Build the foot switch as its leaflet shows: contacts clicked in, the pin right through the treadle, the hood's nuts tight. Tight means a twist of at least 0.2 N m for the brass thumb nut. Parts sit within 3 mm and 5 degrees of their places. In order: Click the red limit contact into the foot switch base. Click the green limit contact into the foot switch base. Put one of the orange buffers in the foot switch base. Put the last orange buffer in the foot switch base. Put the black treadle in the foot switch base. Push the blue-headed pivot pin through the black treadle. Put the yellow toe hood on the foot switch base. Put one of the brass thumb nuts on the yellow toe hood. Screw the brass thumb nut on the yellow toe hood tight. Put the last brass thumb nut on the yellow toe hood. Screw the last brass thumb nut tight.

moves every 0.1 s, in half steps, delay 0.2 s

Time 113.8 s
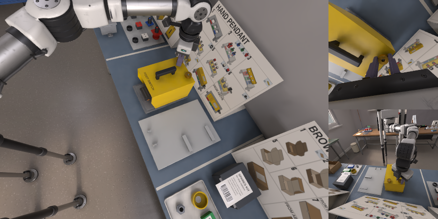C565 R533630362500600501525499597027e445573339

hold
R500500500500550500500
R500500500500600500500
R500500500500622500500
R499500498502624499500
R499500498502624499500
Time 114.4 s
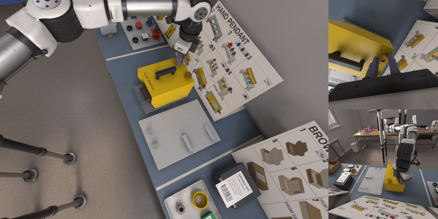C565 R533630362500600500556500583027e446574339

R499500498500626500500
R499500498500626500500
R499500498500624500500
R499500498500624500500
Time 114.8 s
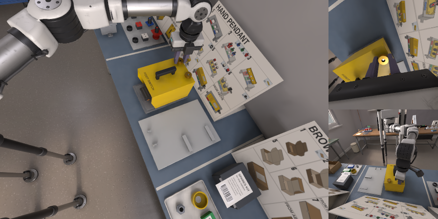C565 R533630362500600501600500509027e446574339

R497500497500626500500
R497500497502626499500
R497500499500624500500
R497500499500624500500
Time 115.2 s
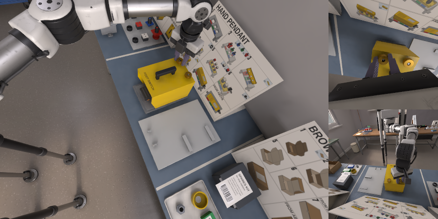C565 R534630362500600501560501420027e446575339

R496500500501624502500
R496500500501626502500
R496500500501626502500
R496500500501624502500
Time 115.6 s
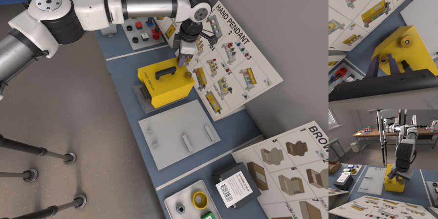C565 R534630362500600501487501401027e446575339

R496500501503624501500
R496500501502624499500
R496500501502624499500
R498500501502624499500
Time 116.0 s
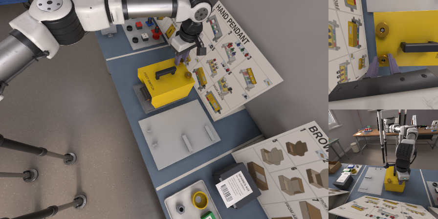C565 R534630361500600500409500458027e446576339

R499500503502624499500
R499500503502626499500
R499500503502622499510
R499500503502600499508
